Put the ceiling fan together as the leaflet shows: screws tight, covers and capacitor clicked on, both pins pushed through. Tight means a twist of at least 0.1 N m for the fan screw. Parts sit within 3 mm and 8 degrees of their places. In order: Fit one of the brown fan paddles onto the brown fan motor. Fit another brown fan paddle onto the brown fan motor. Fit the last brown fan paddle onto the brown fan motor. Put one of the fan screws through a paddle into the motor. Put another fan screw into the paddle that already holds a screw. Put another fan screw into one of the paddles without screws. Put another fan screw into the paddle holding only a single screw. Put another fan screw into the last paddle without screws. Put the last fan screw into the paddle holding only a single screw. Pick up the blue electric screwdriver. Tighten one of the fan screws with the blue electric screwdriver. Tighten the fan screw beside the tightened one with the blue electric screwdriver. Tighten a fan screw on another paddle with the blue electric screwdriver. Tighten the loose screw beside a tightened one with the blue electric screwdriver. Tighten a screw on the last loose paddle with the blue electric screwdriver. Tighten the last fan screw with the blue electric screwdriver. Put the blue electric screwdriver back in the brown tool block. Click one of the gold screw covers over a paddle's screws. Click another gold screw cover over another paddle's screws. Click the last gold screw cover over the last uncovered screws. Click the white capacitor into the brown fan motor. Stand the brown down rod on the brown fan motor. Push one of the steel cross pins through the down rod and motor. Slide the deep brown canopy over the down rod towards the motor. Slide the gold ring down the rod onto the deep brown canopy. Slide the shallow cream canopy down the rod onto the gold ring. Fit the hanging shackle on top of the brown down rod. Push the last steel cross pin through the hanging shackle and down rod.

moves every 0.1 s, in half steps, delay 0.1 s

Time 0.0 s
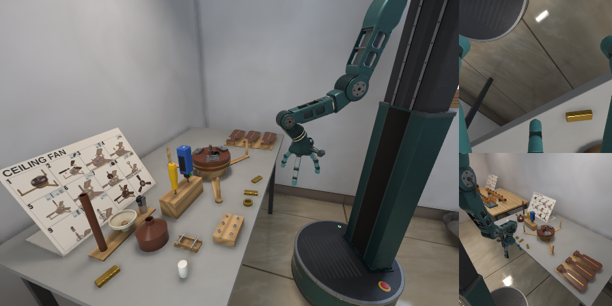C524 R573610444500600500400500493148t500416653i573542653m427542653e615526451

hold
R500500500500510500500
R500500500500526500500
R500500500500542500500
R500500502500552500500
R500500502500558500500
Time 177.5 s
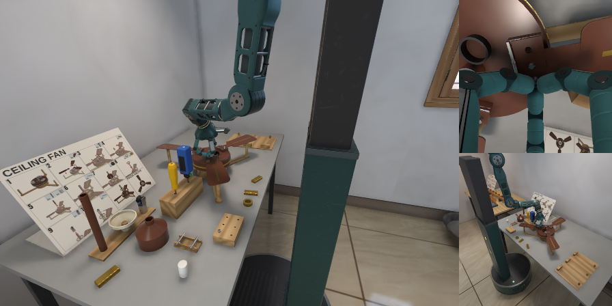C524 R476599465500600500451500413005t500489636i510506636m491505636e515526407

R500502500i495496497m505495496
R500496500i496496497m505495496
R500488500i496496497m505495496
R498478501i495496497m505495496
R500478500i495496497m505495496
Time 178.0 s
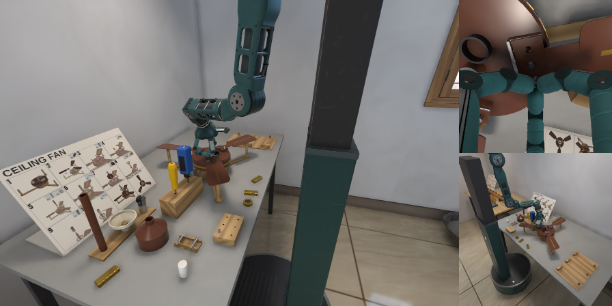C524 R476598465501600500451500413005t500489636i510506636m491505636e515526407

Ri495496497m505495496
Ri495496496m505495496
R500500500i495496496m505495496
Ri495496496m505495496
R498504501i495496496m505495496
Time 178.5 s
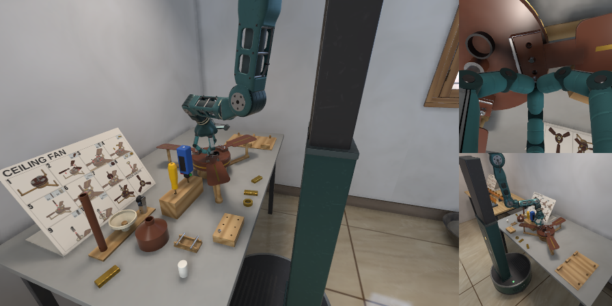C524 R476595465501600500451500413005t500489636i509505637m491505636e516526407

R500510503i495496495m505495495
R501514502i495496495m505495495
R501514502i495496495m505495495
R501510502i495496496m505495496
R498506501i495496496m505495496
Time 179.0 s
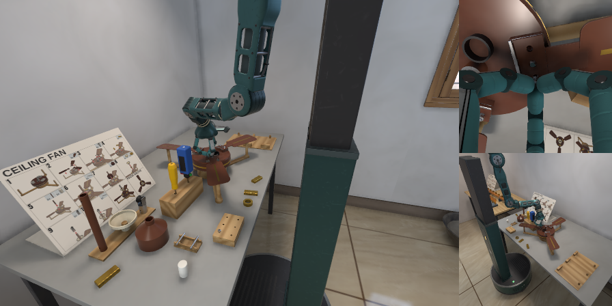C524 R476598465500600500451500413005t500489636i509505636m491505636e515526407

Rm505495495
R500502497m505494495
R504500495m505494495
R508502497m505494495
R506502501m505494495
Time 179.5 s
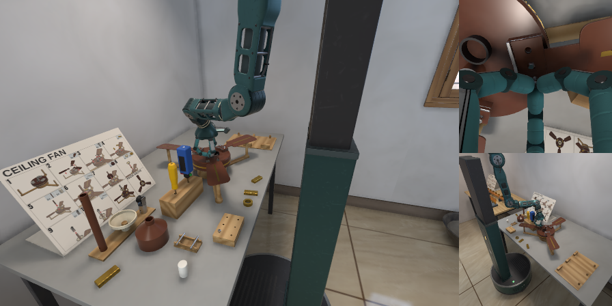C524 R476599465500600500451500413005t500489636i509505637m491505636e515526407

R501502504t500503498i497497497m503496497
R497502502i497497497m503496497
R496500498i497497497m503496497
R498500494i497497497m504496497
R502502493i496497497m504495497
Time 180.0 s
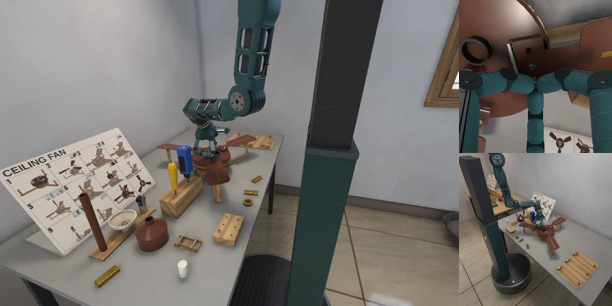C524 R476599465500600500451500413005t500489636i510506636m491505636e515526407

R505504496i496497497m504495497
R504504499t500504498i496497496m504495496
R501506502i495496496m505495496
R498508501i495496495m505494496
R499506498i495496496m505495496
